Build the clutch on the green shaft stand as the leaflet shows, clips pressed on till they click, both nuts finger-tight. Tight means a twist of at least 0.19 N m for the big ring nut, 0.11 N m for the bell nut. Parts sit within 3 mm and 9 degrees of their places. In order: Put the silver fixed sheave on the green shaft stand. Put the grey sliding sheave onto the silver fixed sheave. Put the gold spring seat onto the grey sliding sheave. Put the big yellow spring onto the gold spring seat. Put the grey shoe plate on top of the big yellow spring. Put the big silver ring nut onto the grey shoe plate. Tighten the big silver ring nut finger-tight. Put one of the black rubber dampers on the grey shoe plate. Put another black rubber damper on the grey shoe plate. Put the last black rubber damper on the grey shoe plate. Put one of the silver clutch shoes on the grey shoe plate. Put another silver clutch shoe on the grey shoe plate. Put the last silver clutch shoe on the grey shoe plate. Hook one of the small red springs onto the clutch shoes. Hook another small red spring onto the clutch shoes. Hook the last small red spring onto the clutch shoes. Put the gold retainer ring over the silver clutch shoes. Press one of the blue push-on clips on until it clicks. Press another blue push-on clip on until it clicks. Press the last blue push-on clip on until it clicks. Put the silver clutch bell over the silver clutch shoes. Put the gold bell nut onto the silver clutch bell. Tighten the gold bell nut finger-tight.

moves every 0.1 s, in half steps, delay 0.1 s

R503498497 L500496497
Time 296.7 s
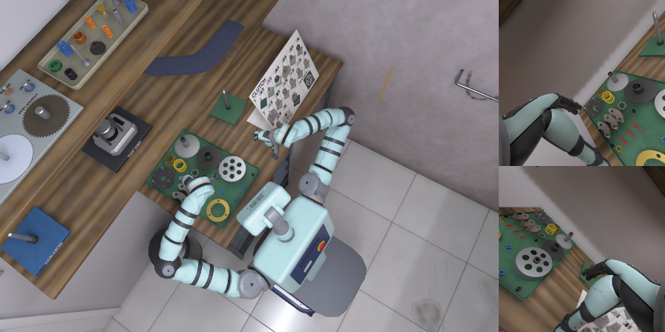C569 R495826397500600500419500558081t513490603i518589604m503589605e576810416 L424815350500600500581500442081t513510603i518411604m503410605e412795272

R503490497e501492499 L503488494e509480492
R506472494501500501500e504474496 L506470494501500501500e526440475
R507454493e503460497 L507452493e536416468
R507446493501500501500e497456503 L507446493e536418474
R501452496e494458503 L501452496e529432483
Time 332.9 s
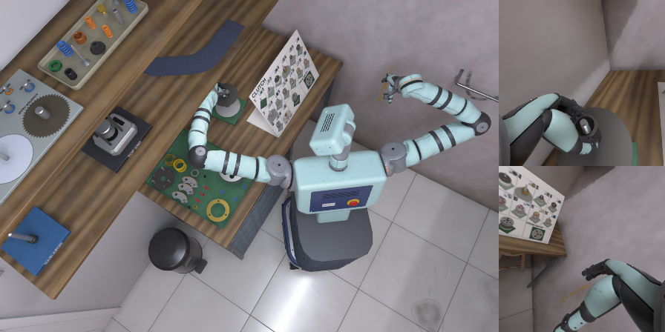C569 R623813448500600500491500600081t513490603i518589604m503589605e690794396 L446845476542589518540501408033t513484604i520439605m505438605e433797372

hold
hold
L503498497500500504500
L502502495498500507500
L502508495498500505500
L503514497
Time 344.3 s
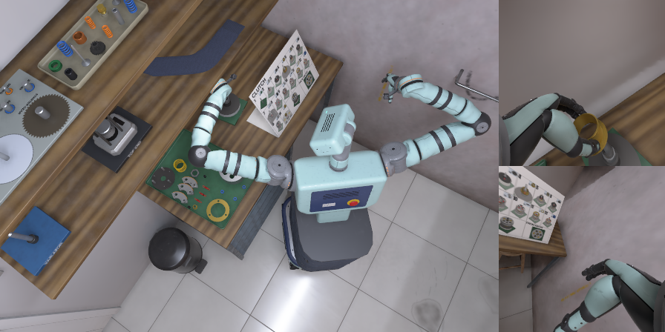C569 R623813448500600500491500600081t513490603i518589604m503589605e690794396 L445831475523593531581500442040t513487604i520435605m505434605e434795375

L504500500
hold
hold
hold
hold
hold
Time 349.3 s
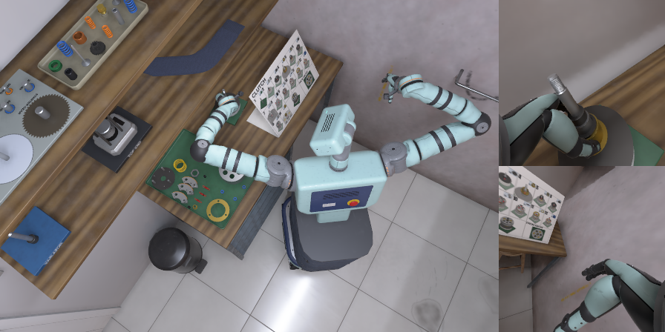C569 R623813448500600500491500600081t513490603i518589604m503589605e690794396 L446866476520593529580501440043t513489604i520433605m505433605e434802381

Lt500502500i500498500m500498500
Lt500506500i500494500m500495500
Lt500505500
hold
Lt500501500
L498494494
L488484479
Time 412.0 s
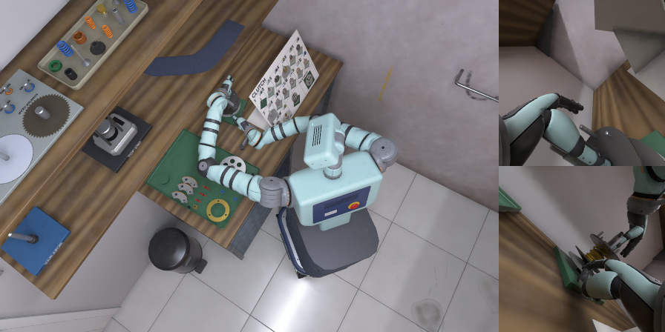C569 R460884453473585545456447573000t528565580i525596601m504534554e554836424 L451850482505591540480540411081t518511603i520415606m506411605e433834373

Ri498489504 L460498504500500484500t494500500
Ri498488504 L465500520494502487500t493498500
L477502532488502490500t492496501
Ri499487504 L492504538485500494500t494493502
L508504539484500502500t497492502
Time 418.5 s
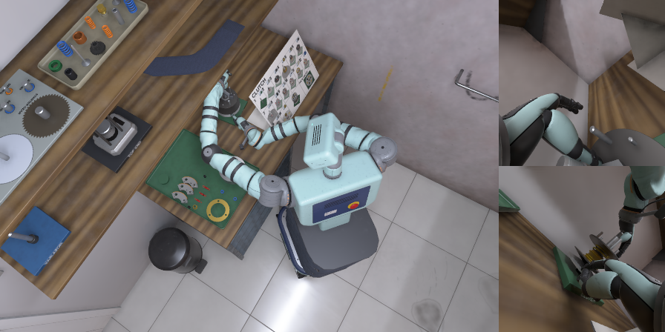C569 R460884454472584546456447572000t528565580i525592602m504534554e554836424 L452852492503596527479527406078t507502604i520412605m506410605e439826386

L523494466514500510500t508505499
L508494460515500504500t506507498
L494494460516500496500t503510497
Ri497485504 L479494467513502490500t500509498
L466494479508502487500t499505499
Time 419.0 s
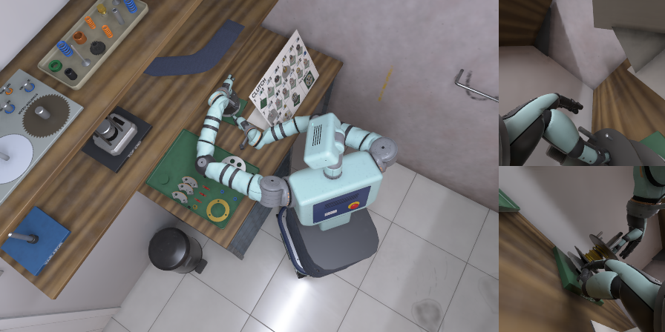C569 R460884454472585546456447572000t528565580i525592602m504534554e554836424 L452850483503592540479540411081t520505603i520412605m506410605e432828373

Ri497486504 L461498494502500484500t497502500
L461500510496500484500t493498501
L467502525490502487500
L477506538487502492500t489494502
Ri499485504 L497510545486502498500t487492502
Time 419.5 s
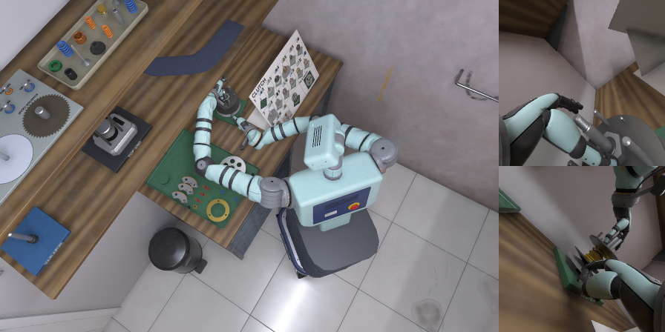C569 R460884453472585546456447572000t528565580i523592602m504534554e554836424 L444850485515593534484536408081t521513602i520412605m506410605e434828378

L513514545486500504500t488492501
L524512539489500510500t487488502
L535510533494500515500t488484503
L544506522502500516500t494483504e505490509
Ri498485503 L550502509508500515500t503482506
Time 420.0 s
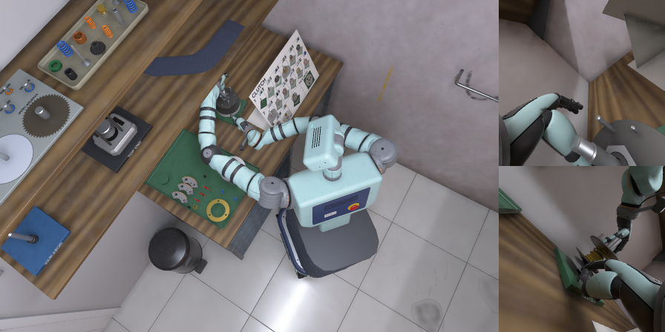C569 R459884453472585546456447572000t528565580i525592602m504534554e554836424 L449852492506597524480525405081t497509600i520412605m506410605e440825388

L540498482512500512500t508492504
L525494464516500510500t509498502
L506492459519500503500t509503501
Ri496486503 L492494461517500495500t509506500
L477496469513500490500t506510498
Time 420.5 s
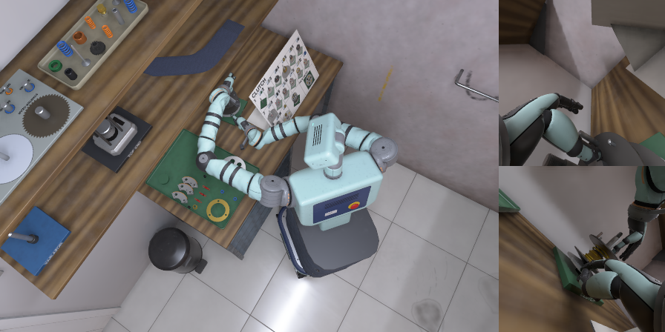C569 R460884454472584546456447572000t528565580i525591602m504534554e554836424 L454850485500592538478538410068t513492606i520412605m506410605e433825376

Ri496486503 L466498477508500487500t504514498
L472502486504500489500t500517498
Ri496486504 Lt498513498
L496506501
Ri497487504 Lt494511499
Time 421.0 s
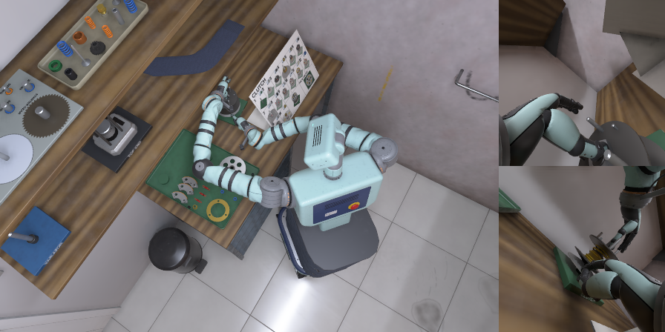C569 R460884453472585545456447572000t528565580i524591602m504534554e554836424 L449849482507590542482543411072t521496605i520412605m506410605e431826371

Ri497488504 Lt494509499
Lt492508499
hold
Ri498488503 Lt491507499
Lt490507499
Ri498489503 Lt489506499
Ri498488503 Lt489506499
Lt488506498
L494508503500502502500t488506498
Ri498489503 Lt487506498
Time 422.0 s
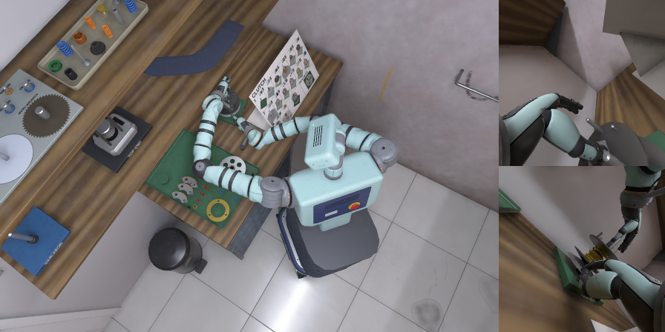C569 R460884453472585545456447572000t528565580i524592602m504534554e553836424 L450849481507591542482542411074t518498605i520412605m506410605e431826371

hold
Lt487504498
L498506498t489503499
R502510502 L498502490t492503499
L498486488t496504499
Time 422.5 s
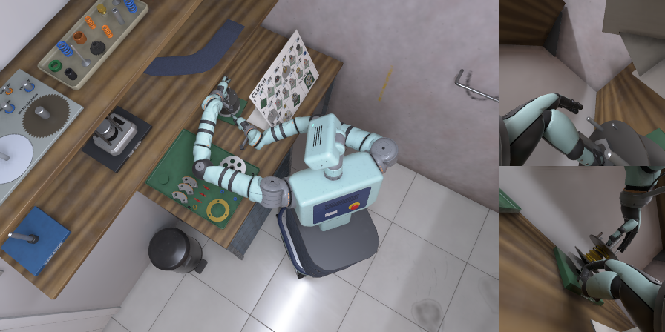C569 R460884453472585545456447572000t528565580i524592602m504534554e553836424 L449849481507591541481542411076t507500604i520412605m506410605e430825370

R502510502 L499458494t500504499
L502448498498494498500t506492502i500505500m500505500
L502466498491478495500t507492502i500511500m500511500
L502488498485462494500t506494501i500511500m500512500
R502508502 L500500498483452493500t504497500m500512500
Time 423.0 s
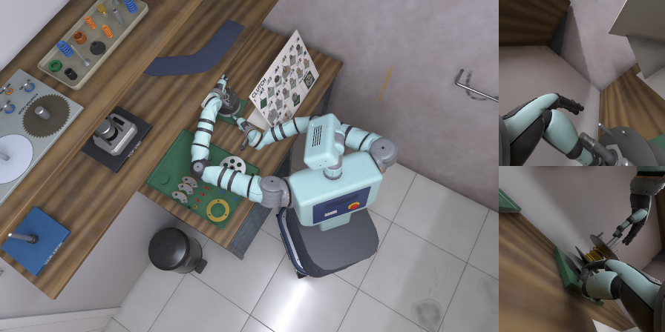C569 R460884453472584546456446572000t528565580i524593602m504534554e554836424 L449841479505592538492538408065t510497605i520421607m506418605e430819370

Ri498487503 L498504498483448493500t502498500i500507499m500507500
L498504498480448491500t501497500i500504500m500505500
L498504498480448491500t500497500i500504500m500504500
Ri499486504 L500506498480446491500t500494500i500503500m500504500
L499506496479446493500t500499500i500501500m500501500
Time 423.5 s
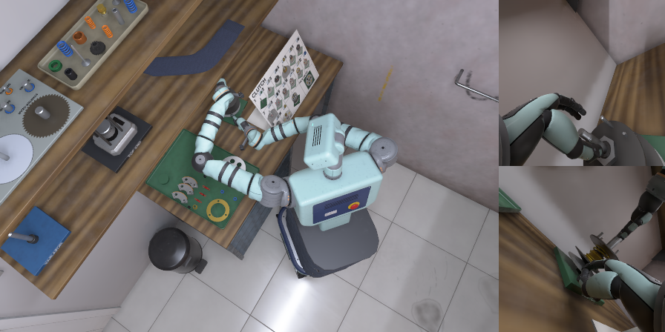C569 R460884453472584546456446572000t528565580i524593601m504534554e554836424 L447843478498598522540521411051t513493604i520429605m506428605e434815379

L499506496479448493500t500494500i500503500m500503500
L497506496481450493500t500501500i500499500m499500500
L497506496481452493500m499500500
L500514498485462494500m500499500
L500528500491478495500e515500522
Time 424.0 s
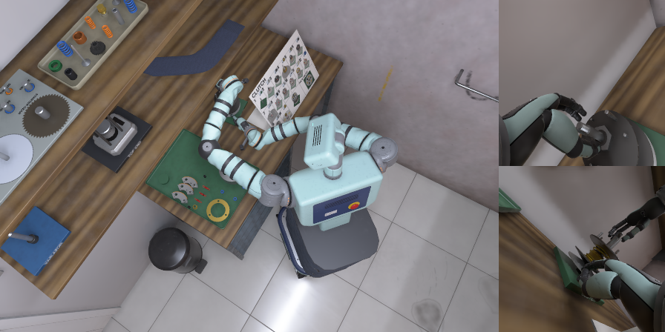C569 R460884453472584546456446572000t528565580i524593601m504534554e553836424 L447845476499600503577503437048t513490605i520430605m505430605e442812390

L500540500496492499500
Ri498485505 L502544500498498500500
L502536500t500495500i500505500m500505500
L502518500
L502504500t500495500i500505500m500505500
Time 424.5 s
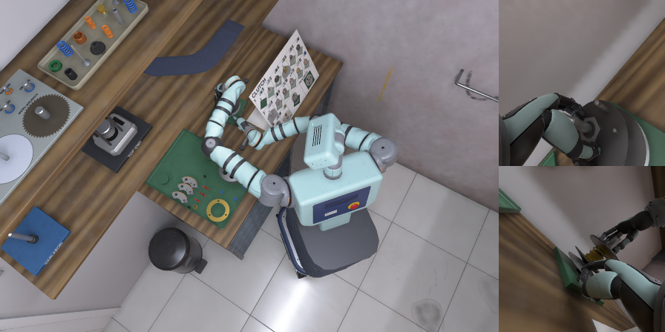C569 R460884453472584546456446572000t528565580i524593602m504534554e554837424 L446855476500600500581500442045t513489605i520432605m505432605e442815391

Ri499487504 Lt500496500i500505500m500505500
Lt500499500i500505500m500505500
Lt500501500i500501500m500505500
Lt500500499m500501500
Lt501487498i499506499m500505498
Ri499487503 Lt502474493i499513497m500511496
Lt503465489i498518496m499516494
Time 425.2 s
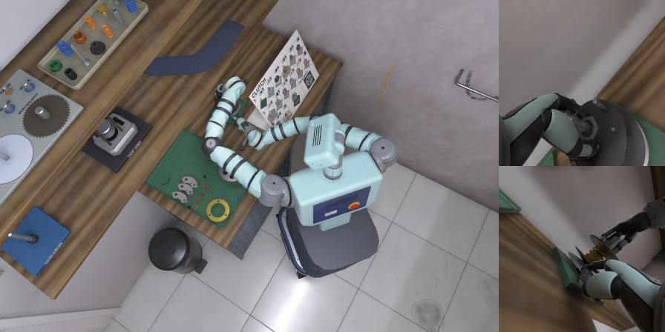C569 R460884453472584546457446572000t528565580i524593602m504534554e554837424 L447855476500600500581500442035t513485604i520436605m505438605e442815391

Ri498487503
Ri498485503 Lt502467488i498518496m500517494
hold
L500498500500510500500m500517494
Ri498486504 L500500500500522500500
L500500500500530500500
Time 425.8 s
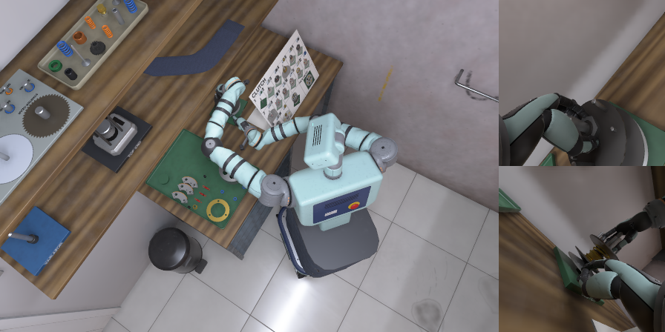C569 R460884453472584546456446572000t528565580i525592601m504534554e553837424 L447855476500600500577500436031t516483604i520439605m504439605e441815389

L500498500500532500500
Ri497484504 L500500500500534500500t497467488
L500500500500534500500
Ri497484505 L502498500498534500500t493468488m502516494
L502498502498534500500
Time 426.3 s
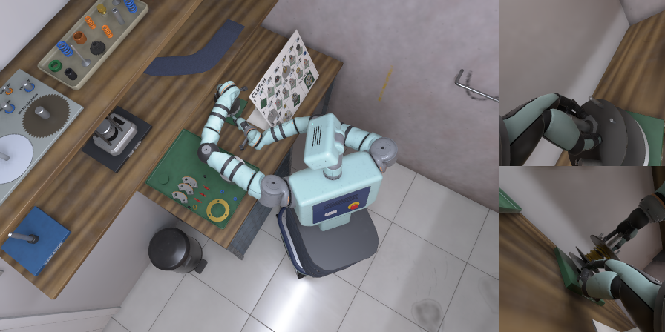C569 R460884453472584546456446572000t528565580i525593601m504534554e553837424 L446855476499600500554500416030t521482604i520439605m503440605e437817385

Ri496483505 L502500502500536500500t491468487i498517495
L502500500500536498500
L502500502500536498500t489468487
Ri494483505 L502500502500534500500
L502500500500532500500
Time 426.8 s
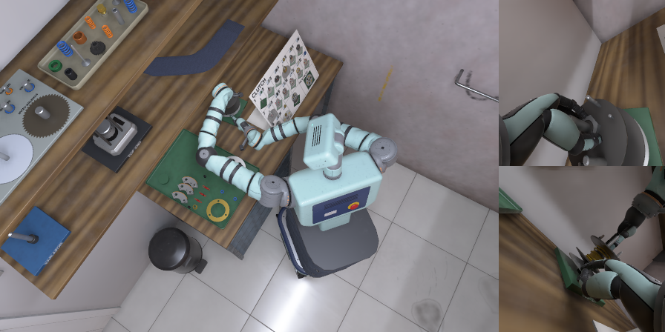C569 R459884453472584546456446572000t528565580i526593602m504534554e553836424 L446855476500600500525500403030t520482604i520439605m503440605e435819381

L502500500500530500500t487467487m502517493
Ri493482504 L502500500500520500500
hold
Lt487467487i499516496
hold
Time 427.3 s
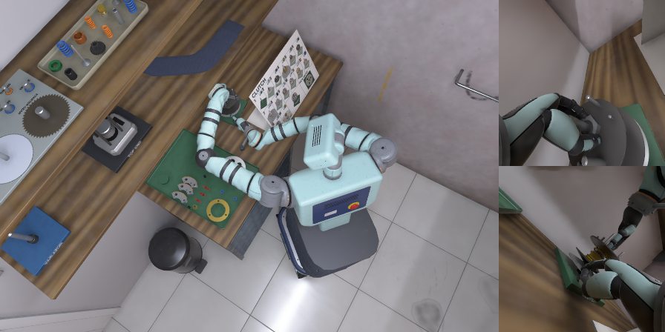C569 R459884453472584546456446572000t528565580i525593602m504534554e554836424 L447855476500600501513501401031t519483604i520439605m504439605e435820381

Lt486467487
Ri494482504 L500500502498512500500
L500500502498522500500
Ri494483504 L500500500500528498500
L500500500500530498500t488467486i497513496
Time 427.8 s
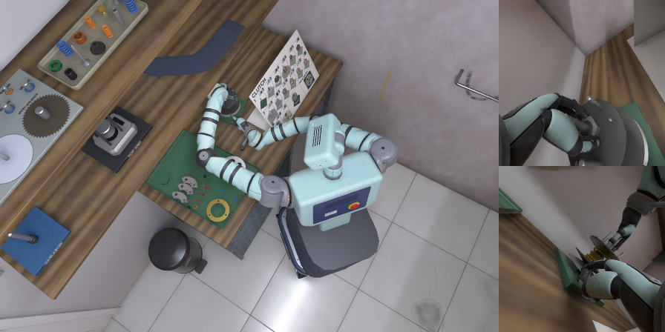C569 R460884453472584546456446572000t528565580i524592602m504534554e554836424 L447855476500600500504500400031t515483605i522441605m505439605e435821381

L500500500500528500500
L500500500500526500500
L500500500500518500500
R505510505
hold
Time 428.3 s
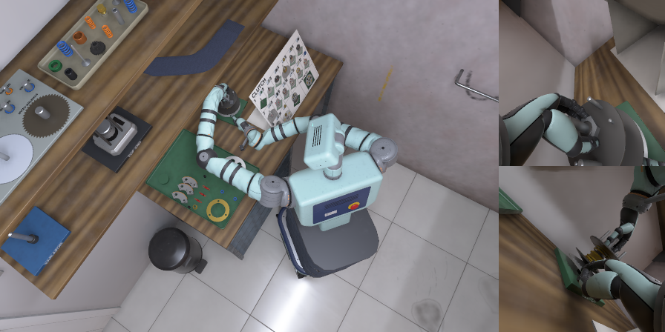C569 R459884453472584546456446572000t528565580i524592602m504534554e553836424 L447855476500600501485501401032t514483604i521440605m505438605e435822381

hold
Lt495481495i499508498m500511497
Ri495484504 Lt499498500i500501500m500501500
Lt500501500i500499500m500499500
Lt498502500i500499500m501498500
Lt497502500i500498500m501497500
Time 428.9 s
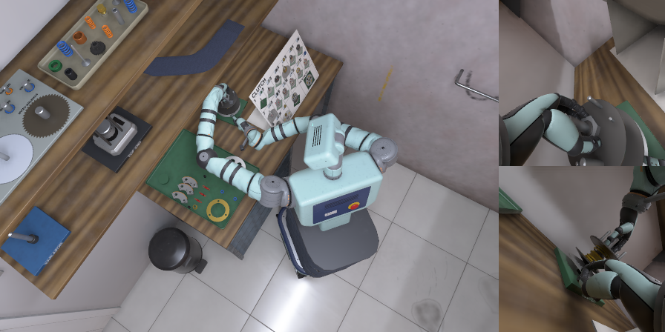C569 R460884453472584546456446572000t528565580i523592602m504534554e554837424 L447855476500600501484501401036t517486605i521438605m504437605e435822381

Lt498502500i500498500m500497500
Lt498507499i499492500m500491500
Ri497485504 Lt497507499i499492500m501490500
Li499494500m501491500
Ri498485504 Lt497504500i499499500m501494500
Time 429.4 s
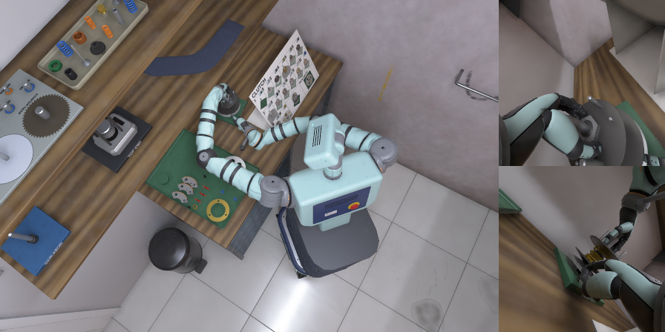C569 R460884453472584546456446572000t528565580i522592602m504534554e554837424 L447855476500600500484500401051t514492604i520429605m505428605e435822381

R503504504 L500488502
R505492505 L500466502t498500500m500499500
R508478501i499487503e501480508 L502444502t500495500i500501500m500501500
R515466490i499487502 L502434500t501488500i500504500m500506500
R518454475i500495501 L501432492t502482498i500508499m500509499
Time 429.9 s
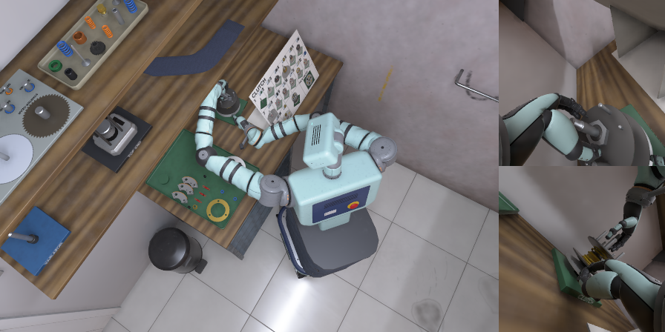C569 R461880453473585545456448573000t528565580i521579605m504534554e555833427 L446846477500600500484500401048t512490604i520431605m506427605e436818382

R520444471i502506499 L496436484500498500500t500501500i500499500m500503500
R523438464500500500500i502511498e511472521 L479448469500490500500i500497500
R530436455502496502500i502510498e510454523 L457474444498482500500m500498501
R536434444505494503500i501508497e514452524 L440490424498478500500
R543432435507492503500i501505498e517464522 L435496417500476500500
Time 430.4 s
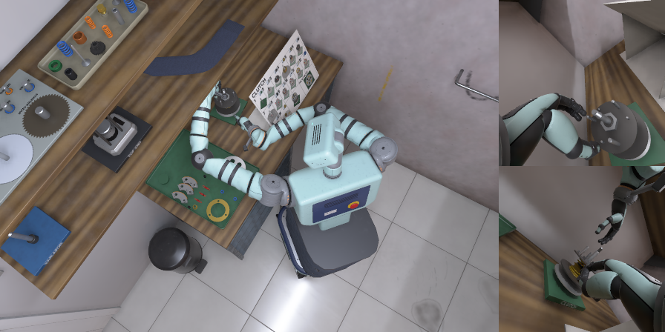C569 R467864441470584545455446571000t528565580i524589603m504534554e559824433 L437835465500600500495500400047t512490604i520431605m506430605e431812371

R552432431507490503500e522472523 L438500414500476500500
R559432434504488499500e524474525 L442502414498474500500
R568438441499482494500e533474531 L448506411498470500500t501494500i500505500m500505500
R580448451492474489500e551468541 L456510408498468500500
R586458467489470483500e568464548 L463514404498468500500i500505500m500505500
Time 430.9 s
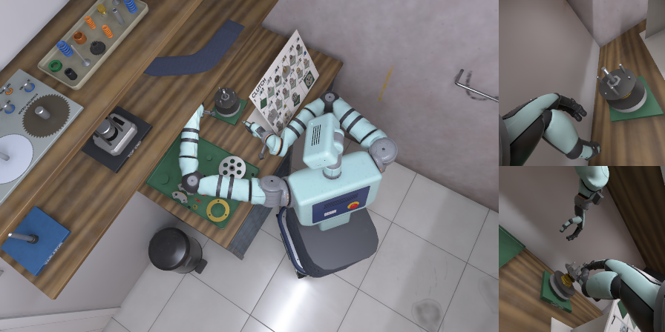C569 R481849426465584542445446563000t528565580i524592602m504534554e565818439 L422837444500600500519501402043t512488604i520433605m506432606e427807351

R588472482484468476500 L471518401498466500500t500496500i500505500m500505500
R586484493482468472500 L477520402500464498500t500498500i500501500m500502499
R583490499482468472500 L477520404500464498500t501487498i500506499m500507498
R586490507482470474500 L477520404498464500500t500498500i500502500m500502500
R594486518482474476500 L477520402498464500500t500492498i500505499m500505499e540454443
